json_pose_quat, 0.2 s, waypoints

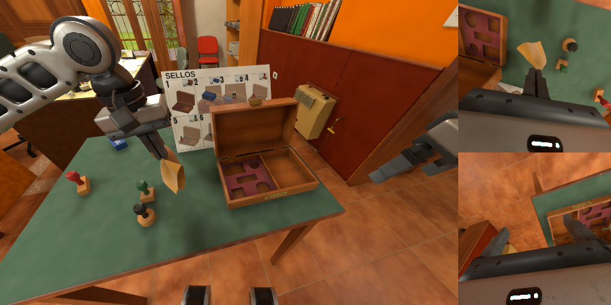R 314 -330 202, 20 4 -98, -18 98 0, 110. L 376 165 184, 3 -14 -99, -27 95 -15, 2. Base. Camera 123 2 427, 73 1 -68, 2 -100 0
{"right": {"position": [0.314, -0.330, 0.202], "rotation": [0.104, -0.089, 0.990, 0.011], "gripper": 0.110}, "left": {"position": [0.376, 0.165, 0.184], "rotation": [0.007, -0.135, 0.988, -0.073], "gripper": 0.002}, "base": [0.000, 0.000, 0.000]}

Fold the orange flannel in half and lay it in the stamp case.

{"right": {"position": [0.315, -0.330, 0.201], "rotation": [0.110, -0.093, 0.989, 0.013]}, "left": {"position": [0.394, 0.112, 0.161], "rotation": [0.008, -0.134, 0.988, -0.075], "gripper": 0.000}}
